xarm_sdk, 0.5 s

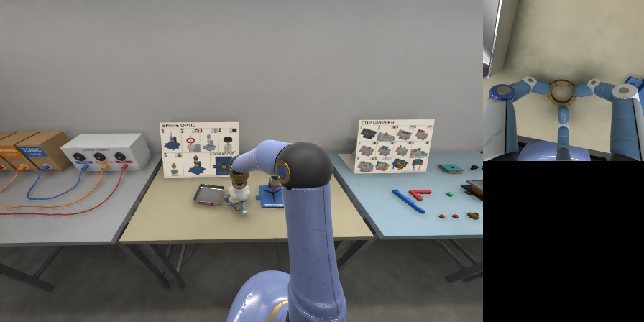R 481 146 855, 0 0 -100, -19 -98 0, 40, tips 0 -31 135, 23 13 132, -22 13 132. Base. Camera 26 149 1492, 78 -2 -63, -3 -100 0
arm.set_servo_cartesian([481.4, 146.1, 855.4, -179.9, 0.0, -10.7])
arm.set_gripper_position(237)
arm.move_thumb(0.0, -31.4, 135.3)
arm.move_index(23.1, 12.6, 131.7)
arm.move_middle(-22.5, 12.5, 131.7)
base.move(0.0, 0.0, 0.0)

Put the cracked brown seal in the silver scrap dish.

arm.set_servo_cartesian([480.2, 147.7, 884.1, -179.9, 0.0, -10.7])
arm.set_gripper_position(142)
arm.move_thumb(0.0, -26.8, 131.0)
arm.move_index(15.8, 9.5, 129.5)
arm.move_middle(-15.3, 8.5, 130.1)
